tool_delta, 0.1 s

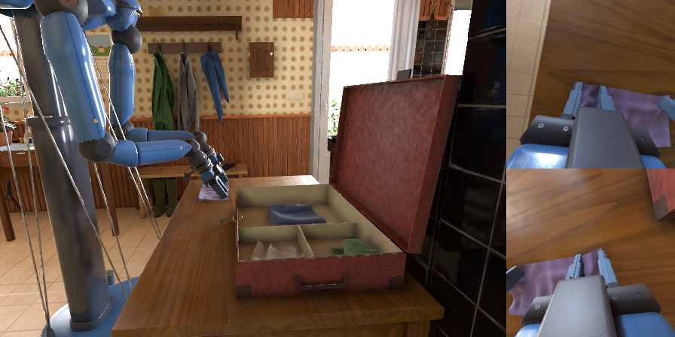R -127 366 1065, 51 85 15, 5 14 -99, 30. L -139 366 1255, 52 85 -9, 6 -14 -99, 31. Base. Camera 388, -1 24 97, 100 2 0

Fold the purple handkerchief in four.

R502500497500499499501 L502499497500499500501 B500500500
